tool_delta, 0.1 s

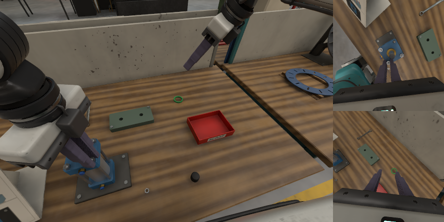R 89 239 446, -42 87 27, 55 0 84, 50. L -177 311 132, 1 100 0, 9 0 100, 12. Base. Camera 500, 0 74 67, 100 0 0

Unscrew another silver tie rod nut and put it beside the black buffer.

R500500500 L501501500500501500515 B500500500
